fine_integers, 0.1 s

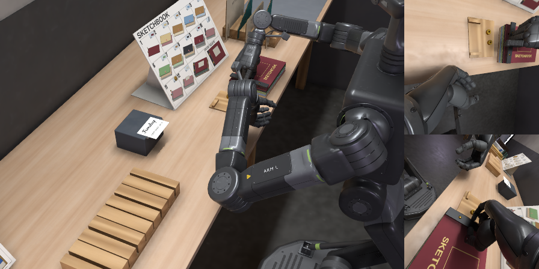R 455 -308 44, 0 1 -100, 5 100 1, 9, tips 18 30 106, 18 63 107, 6 45 63, -11 43 56, -22 42 51. L 321 -135 89, -57 -73 -38, -57 1 82, 18, tips 15 -30 125, 21 -64 126, 4 -63 126, -12 -64 122, -27 -66 109. Base. Camera 5 1027 1016, 33 -68 -66, -90 -43 0
45458,-30767,4381,741,31361,195,884,1755,3029,10648,1839,6297,10745,630,4530,6287,-1057,4270,5594,-2214,4169,5088,32139,-13521,8863,16584,-10542,-1229,1848,1502,-2991,12472,2073,-6354,12558,396,-6325,12561,-1218,-6375,12186,-2716,-6580,10945,0,0,0

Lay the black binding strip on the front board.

45385,-30755,4070,738,31363,193,0,1752,3681,10319,1957,5473,10369,633,4450,6352,-1077,4293,5564,-2174,4167,5086,32143,-13525,8860,16591,-10557,-1217,1835,1494,-3004,12471,2075,-6349,12559,397,-6392,12561,-1217,-6442,12186,-2725,-6586,10944,0,0,2
